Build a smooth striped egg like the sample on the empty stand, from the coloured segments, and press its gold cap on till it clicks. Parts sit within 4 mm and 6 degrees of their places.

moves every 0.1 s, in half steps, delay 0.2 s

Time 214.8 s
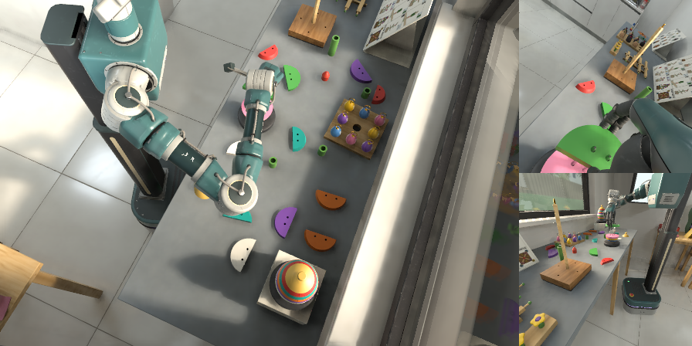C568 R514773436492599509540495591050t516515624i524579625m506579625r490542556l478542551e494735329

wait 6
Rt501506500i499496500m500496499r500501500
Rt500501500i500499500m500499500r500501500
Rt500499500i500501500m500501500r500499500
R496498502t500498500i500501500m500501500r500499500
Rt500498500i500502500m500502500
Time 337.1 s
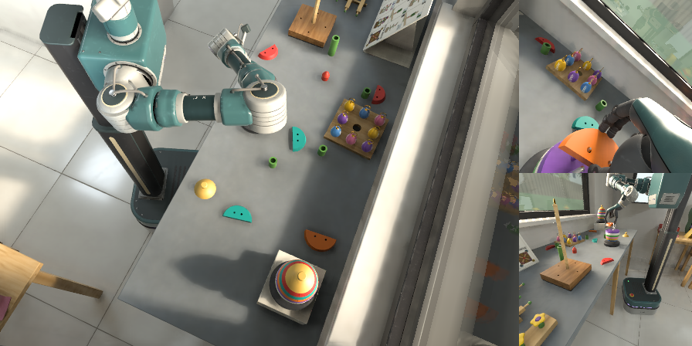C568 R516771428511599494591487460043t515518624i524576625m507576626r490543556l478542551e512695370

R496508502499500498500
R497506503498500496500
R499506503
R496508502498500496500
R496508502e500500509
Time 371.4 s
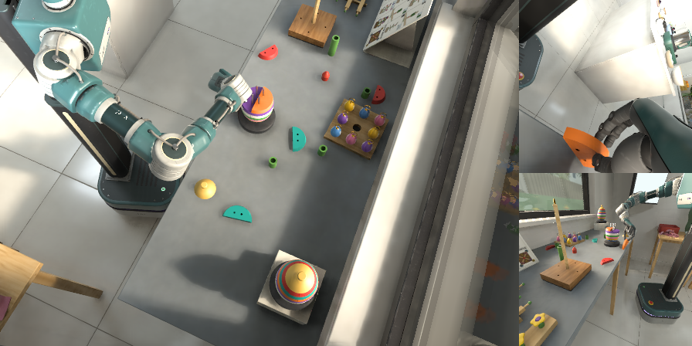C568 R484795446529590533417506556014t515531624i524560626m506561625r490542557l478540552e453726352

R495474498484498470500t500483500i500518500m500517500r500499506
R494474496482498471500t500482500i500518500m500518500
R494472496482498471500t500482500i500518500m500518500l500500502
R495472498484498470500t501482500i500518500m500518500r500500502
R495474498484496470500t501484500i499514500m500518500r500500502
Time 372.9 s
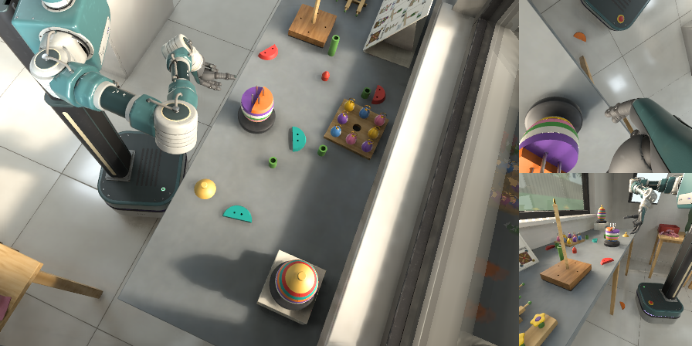C568 R485771440591541504459588526096t515488623i523606624m506606625r490540566l479539560e461700360

R533474476483498468500
R539476474484498470500
R540478473485498472500
R536490477487498475500
R526506484489498481500
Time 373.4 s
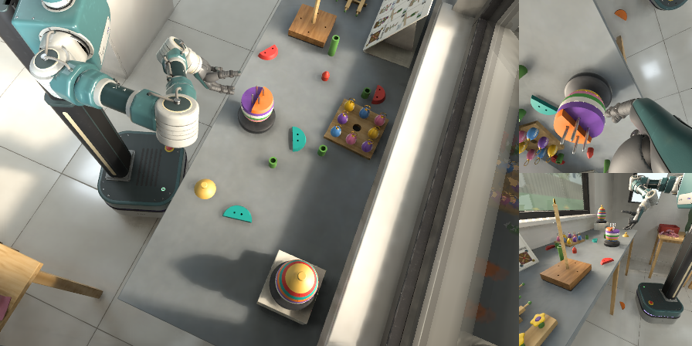C568 R493764434599516502483598513096t515488623i523606624m506606625r490540566l479539560e461697361

R512518492
R502520499498500496500
R496514502
hold
R497500503
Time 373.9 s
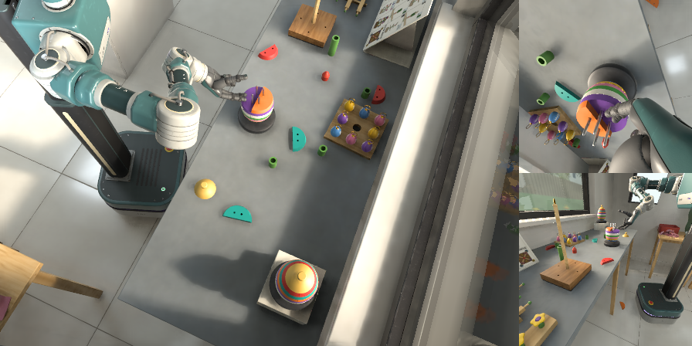C568 R499765429600503503497600505096t515488623i523606624m506606625r490540566l479539560e462700361

hold
hold
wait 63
R495494504500502504500t500509501i500494501m500495500
R492488506498502510500t500514501i500488501m500490500
R486482508497504517500t500516501i500486501m500487501
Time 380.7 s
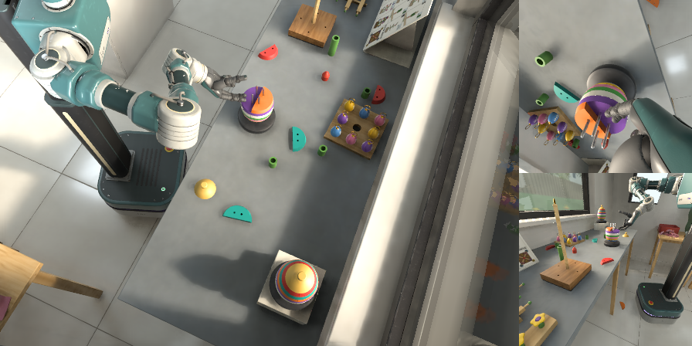C568 R499766430600503503497600505096t515488623i523606624m506606625r490540566l479539560e462700362

R483478510497506521500t500508500i500488500m500487500
R480474514495508527500t500506500i500495500m500495500
R478476514494510531500i500496500m500495500e500460515
R480484514498512534500t500505500i500499500m500499500e500466513
R481492511498512534500t501509500i500497500m500496500r500500498l500501499
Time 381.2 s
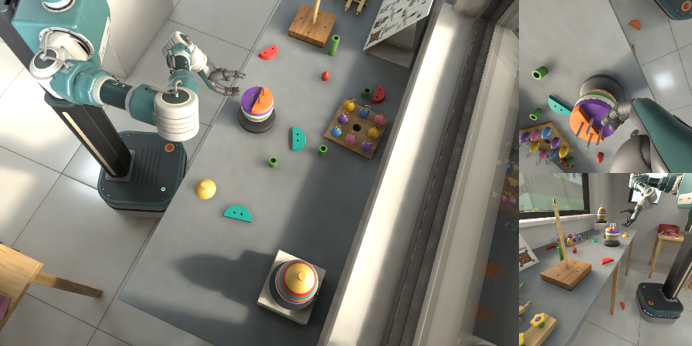C568 R494761432597526496474597502069t515506624i523589625m506590625r490540566l479539560e462691365

R483498510500512533500t500501500i501500500m500499500r499500500l501500500
R483500510502514532500t500498500i500499500m500498500
R483502510503516531500r500500501l500500501
R483504512505516531500
R485506511507516530500
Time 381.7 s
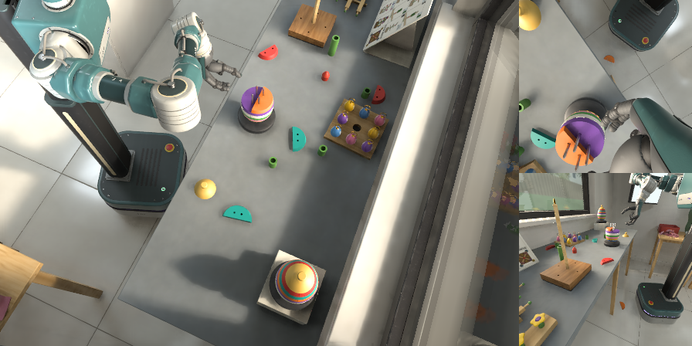C568 R489761434583554485446584508064t515508624i524587625m506587625r490540566l479539560e462689367

R485508511508516532500
R484510509509518529500
R486510508510520526500
R488510508510522526500
R491510509512522525500
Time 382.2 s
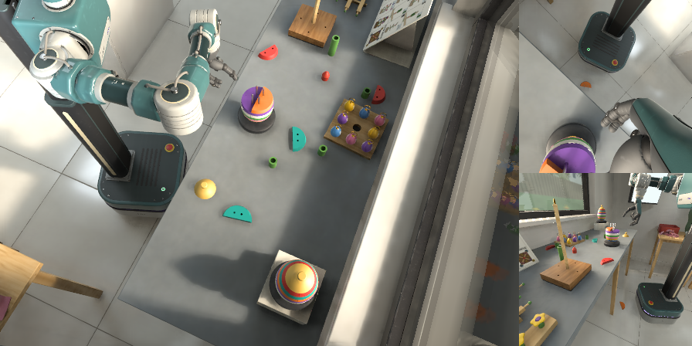C568 R484765436561576478428565525064t515508624i523587625m506587625r490540566l478539560e463693366

R490512507512522525500
R492510506513524523500
R492510506514526520500e495520485
R491510504513526518500
R495510502513528518500
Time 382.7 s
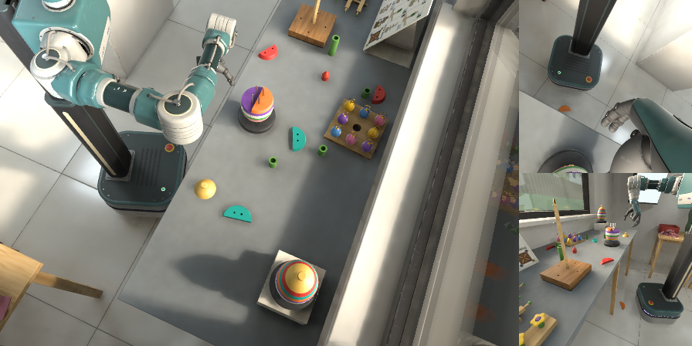C568 R482768437539589477423545546064t515508624i523587625m506587625r490540566l478539560e463699364

R496510502514528516500
R496510502513528514500
R494510501512530512500
R495508502514532511500
R495510502513532509500
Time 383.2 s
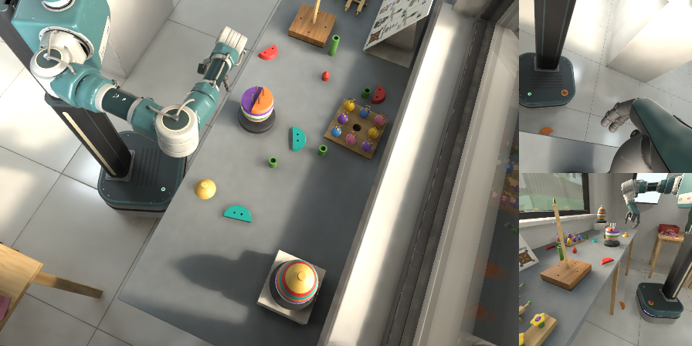C568 R480771437517597482435525572064t515508624i523587625m506587625r490540566l479539560e460706357

R496510502512532508500e483510473
R495508502511532506500
R495508502511534504500
R495510502509534505500
R496510502508534503500
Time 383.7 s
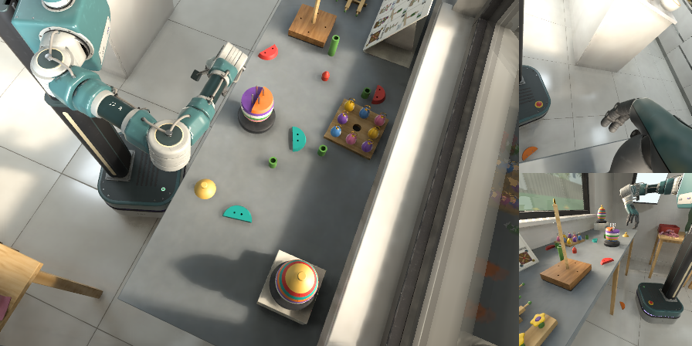C568 R478774438505599490459512591064t515508624i523587625m506587625r490540566l479539560e455710350

R494510501510534502500
R496510500509534500500
R496510500506534499500
R495510502504534500500e485494481
R495510502504536500500
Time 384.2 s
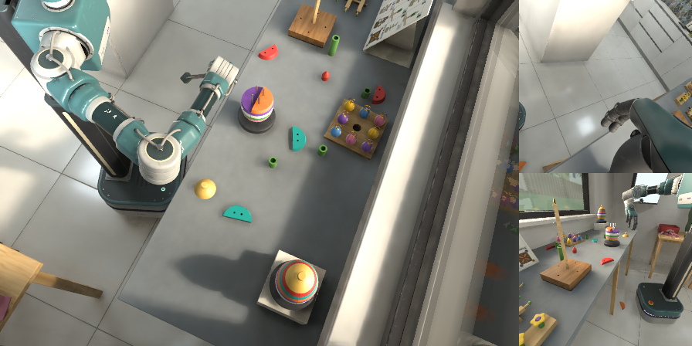C568 R478776438501600496487504599064t515508624i523587625m506587625r490540566l479539560e450712344

R496508502504536500500
R496510500504534500500
R495512498504534498500
R495510498502536499500
R496510500503536501500
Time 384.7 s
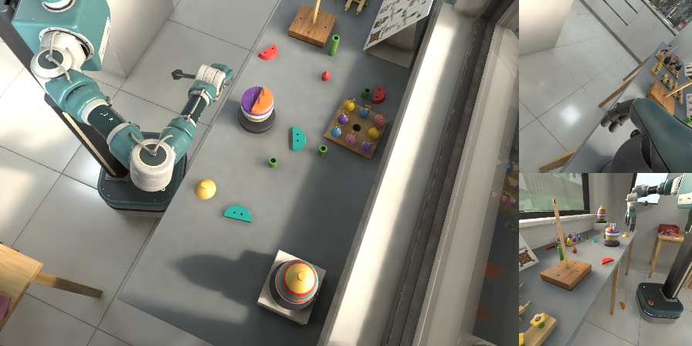C568 R477780437500600500524500597064t515508624i523587625m506587625r490540566l479539560e446712339

R496510502502536499500
R496510502500536500500e494518496
R496510500500536500500e495520498
R496512500500536500500
R494512501500536500500
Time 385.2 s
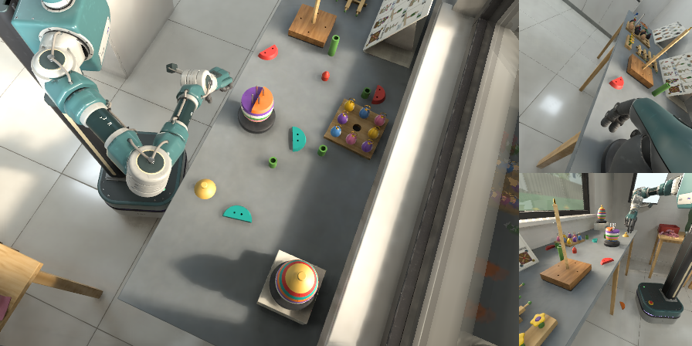C568 R476782437500600501552499585064t515508624i523587625m506587625r490540566l479539560e444715338

R496510502500536500500
R496512502500536500500
R496512502498534501500
R496512502498534501500
R496510500499536498500
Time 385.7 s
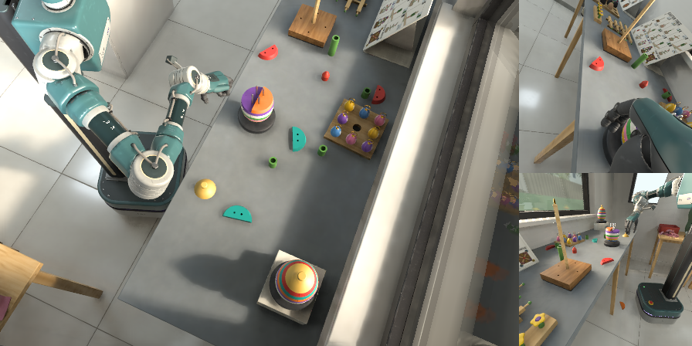C568 R475786437500600502578499563064t515508624i523587625m506587625r490540566l479539560e443724339

R494512501499536498500
R496512500498536501500e510522522
R496512502498534501500e513518523
R496510502498530501500
R496508502498524501500
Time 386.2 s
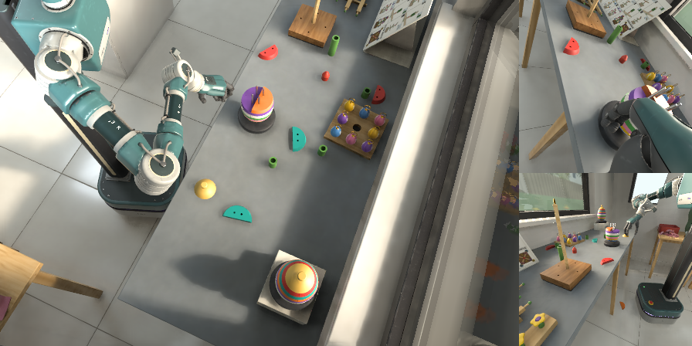C568 R475789436500600501594499533064t515508624i523587625m506587625r490540566l479539560e445732344

R497506499500518500500
R496504502500514500500
R496502502
hold
hold
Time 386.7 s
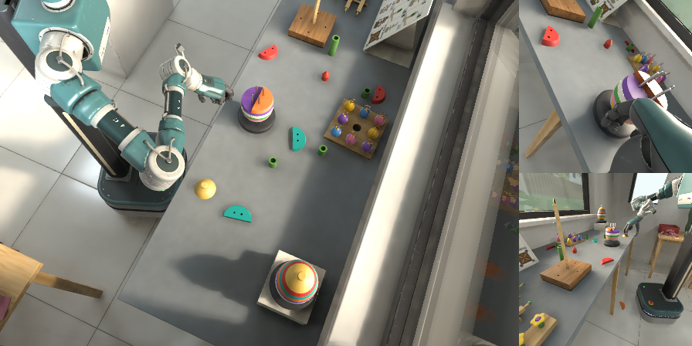C568 R474791436500600501599500515064t515508624i523587625m506587625r490540566l479539560e447736348

hold
hold
R499500503
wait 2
R498500501
B492503500
B479507500
B464512500
R490496507499500498500 B453516499
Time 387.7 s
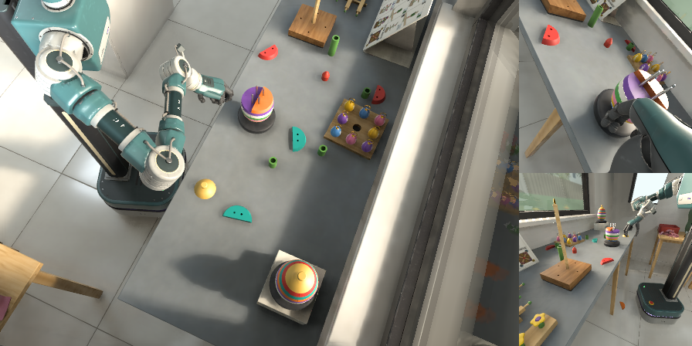C568 R473791436500600501599500515064t515508624i523587625m506587625r490540566l479539560e446737349

B447518499
B446518499
B451517500
B460514500
B473509500
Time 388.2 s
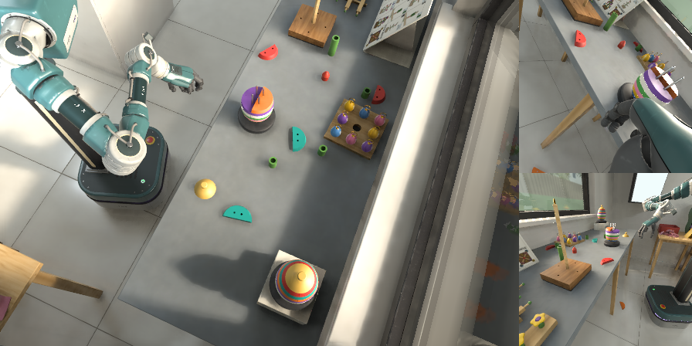C568 R446791447500600500599500515064t515508624i523587625m506587625r490540566l479539560e422737359

B488504500
hold
hold
hold
hold
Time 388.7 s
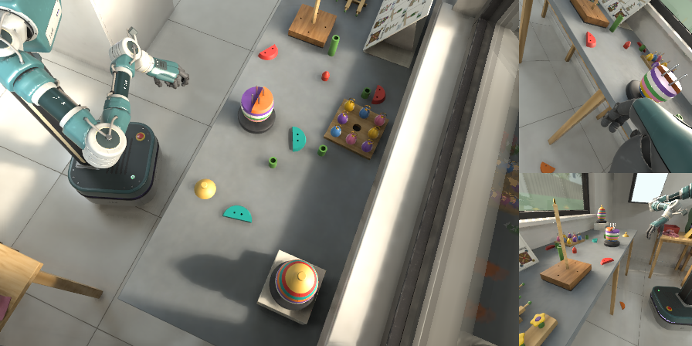C568 R437791451500600501599500515064t515508624i523587625m506587625r490540566l479539560e409737364

hold
hold
hold
hold
hold
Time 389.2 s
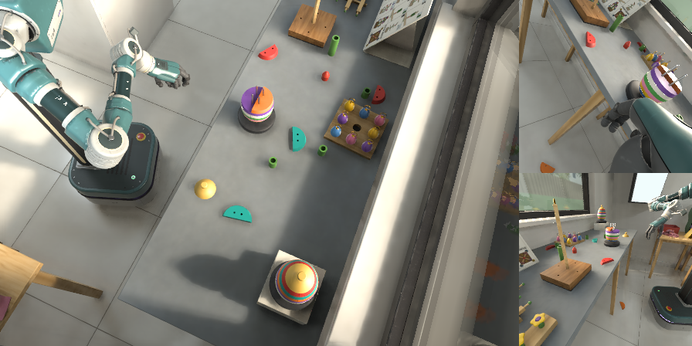C568 R437791451500600500599500515064t515508624i523587625m506587625r490540566l479539560e409737364

R499504503
R497510503e499510498
R496518502e499520498
R498524501e498526496
R498528501e499530498
R499534503e499534498
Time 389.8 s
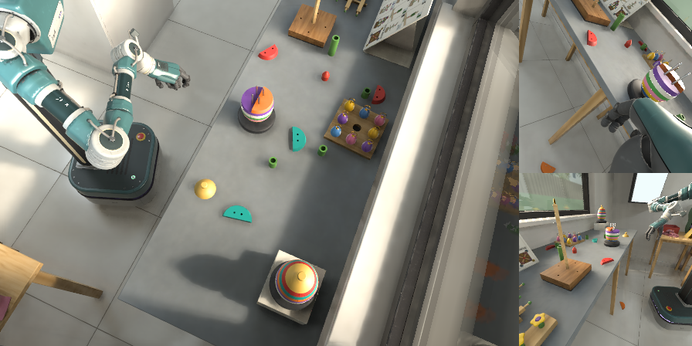C568 R437793451500600500599500515064t515508624i523587625m506587625r490540566l479539560e409739364

R499540503e499538498
R499546503e497544499
R498550501e497546497
R498550501e497546497
R498544501e499542498
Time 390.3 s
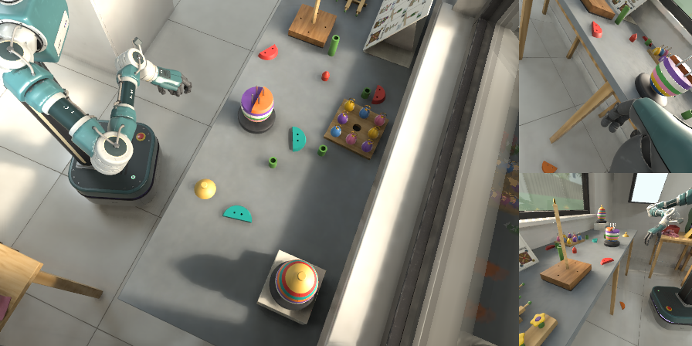C568 R437804451500600500599500515064t515508624i523587625m506587625r490540566l479539560e409749364

R499540503e499542498
R499540503e499542498
R497544503e497544499
R498538501e499538498
R498536501e499538498
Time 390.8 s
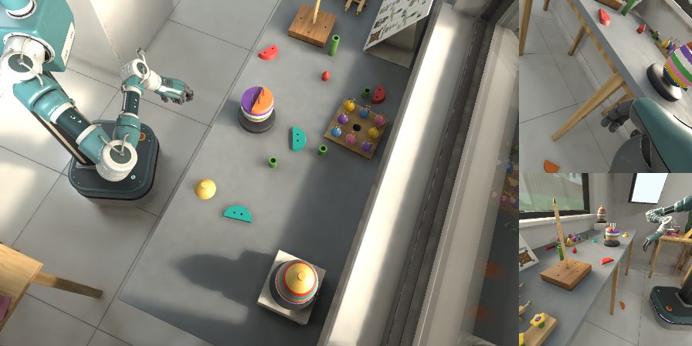C568 R437816451500600500599500515064t515508624i523587625m506587625r490540566l479539560e409762364

R498540501e499540498
R499544503e499542498
R499542503e499542498
R499540503e499540498
R498538501e499538498
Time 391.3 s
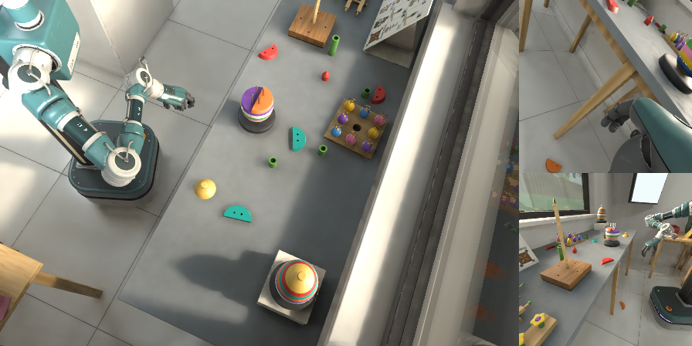C568 R437828451500600500599500515064t515508624i523587625m506587625r490540566l479539560e409773364

R498540501e499540498
R498542501e499542498
R499544503e499544498
R499540503e499542498
R498538501e499540498
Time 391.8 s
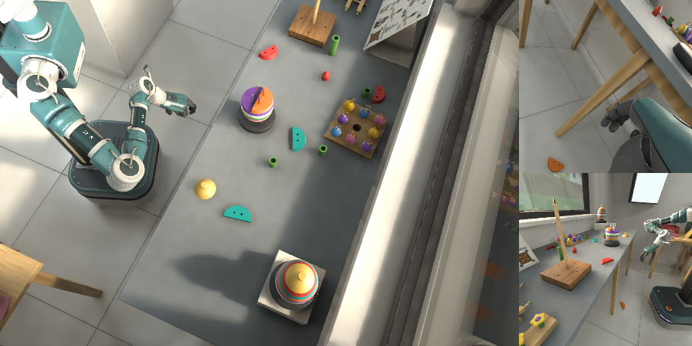C568 R437839451500600500599500515064t515508624i523587625m506587625r490540566l479539560e409784364

R498542501e499542498
R498546501e497544499
R499542503e497542499
R499538503e499538498
R498536501e499538498
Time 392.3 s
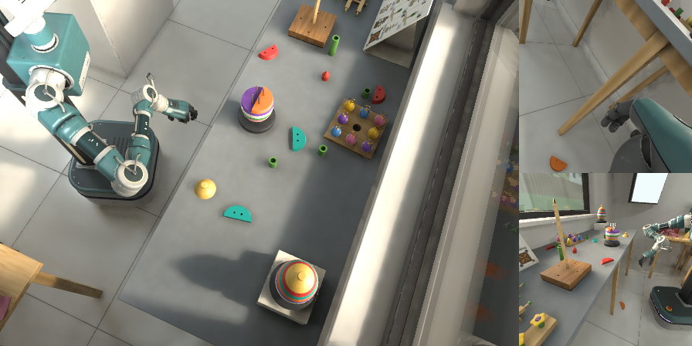C568 R437851451500600500599500515064t515508624i523587625m506587625r490540566l479539560e409796364

R498540501e499540498
R498538501e499540498
R499538503e499540498
R499540503e499540498
R498540501e499540498
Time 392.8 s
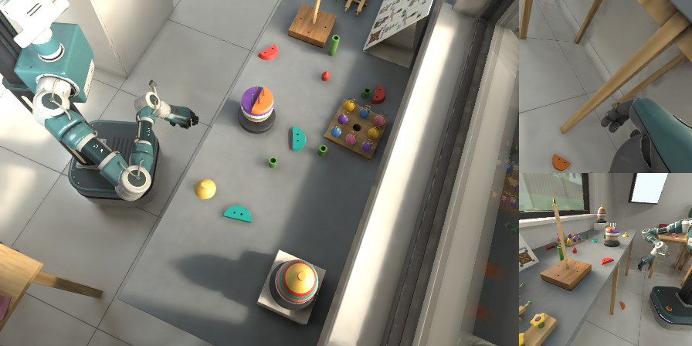C568 R437862451500600500599500515064t515508624i523587625m506587625r490540566l479539560e409807364

R498542501e499540498
R498540501e499540498
R499542503e499542498
R501540502e499540498
R500538500e499540498
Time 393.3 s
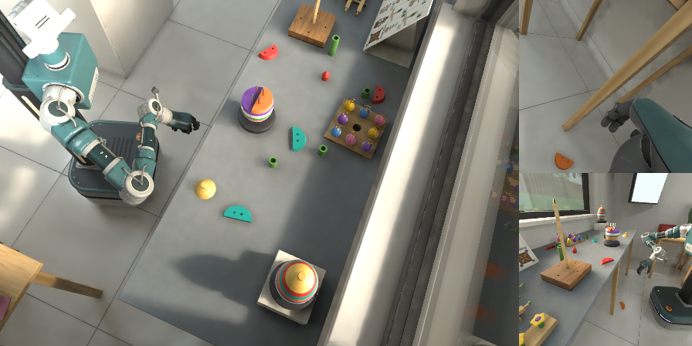C568 R437873451500600500599500515064t515508624i523587625m506587625r490540566l479539560e409818364

R498538501e499540498
R498540501e499540498
R498538501e499538498
R498532501e501536497
R499524503e502530499
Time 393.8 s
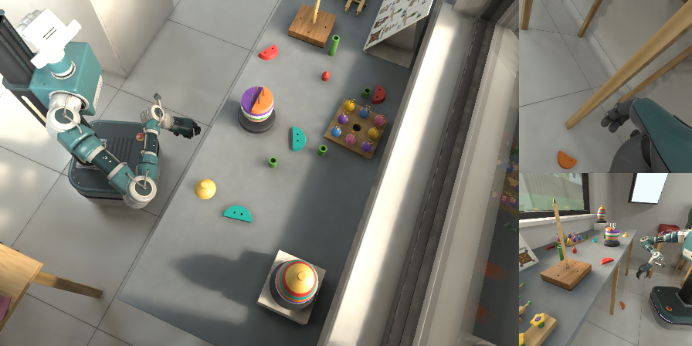C568 R437884451500600501599500515064t515508624i523587625m506587625r490540566l479539560e409829364

R501518502e502522499
R498512501
R498506501
hold
hold
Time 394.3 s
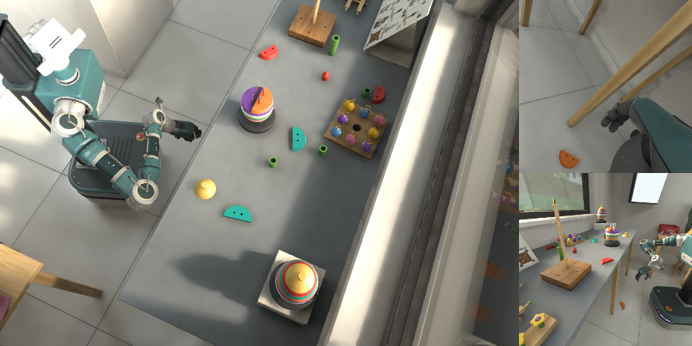C568 R437891451500600501599500515064t515508624i523587625m506587625r490540566l479539560e409836364

hold
hold
R498506501e499508498
R498516501e499518498
R500528500e499530498
R501540502e499540498
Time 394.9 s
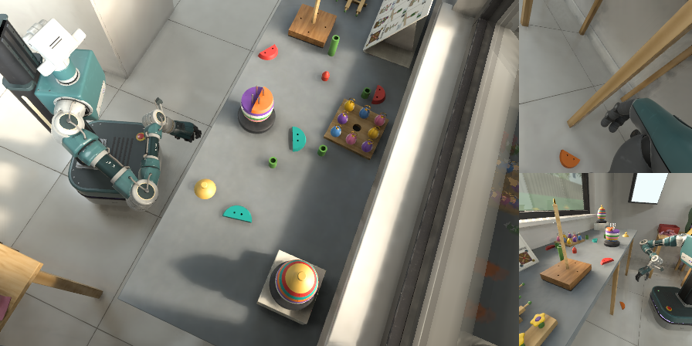C568 R437892451500600500599500515064t515508624i523587625m506587625r490540566l479539560e409837364

R498550501e497546499
R498552501e497546499
R498548501e497546499
R499544503e497544499
R501538502e499538498
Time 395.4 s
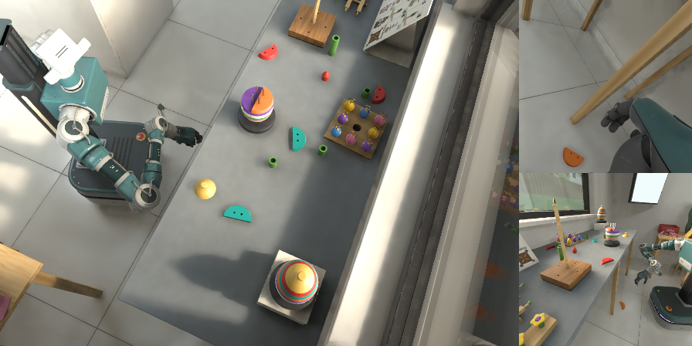C568 R437904451500600500599500515064t515508624i523587625m506587625r490540566l479539560e409848364

R500536500e499538498
R498538501e499540498
R498540501e499540498
R498540501e500540500
R500540500e499540498
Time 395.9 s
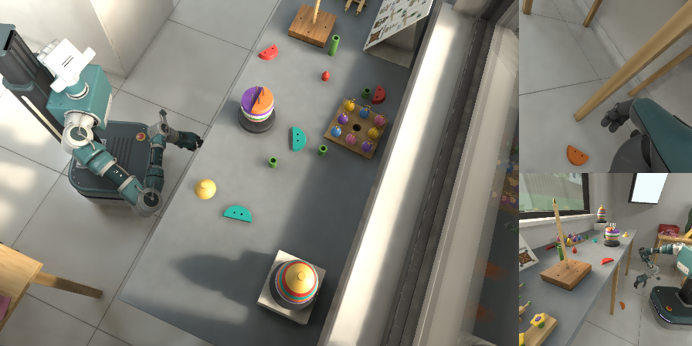C568 R437915451500600501599500515064t515508624i523587625m506587625r490540566l479539560e409859364

R501540502e499540498
R501538502e500538500
R498532501e502536499
R498524501e503532497
hold
